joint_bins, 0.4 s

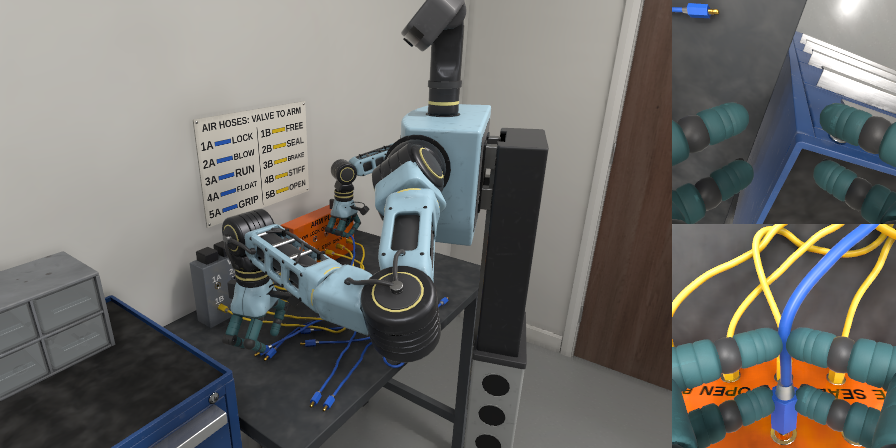R joints 27 73 -50 114 66 -76 -35, 384 -335 937, 1 0 -100, 30 95 0, 1, tips 19 -8 108, 19 9 108, -19 12 108, -19 -12 107. L joints -40 64 33 135 69 -97 -62, 303 370 1030, 0 0 -100, 0 100 0, 34, tips 19 25 110, 19 -25 109, -19 -25 109, -19 25 110. Torso joints 832. Base. Camera -79 995 1549, 32 -87 -37, -94 -34 -2

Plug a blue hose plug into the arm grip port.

135 125 119 122 127 132 127 1 128 128 128 128 128 128 128 128 128 128 128 128 128 128 128 128 128 128 128 79 128 128 128 128 128 128 128 128 128 128 128 128 128 128 128 128
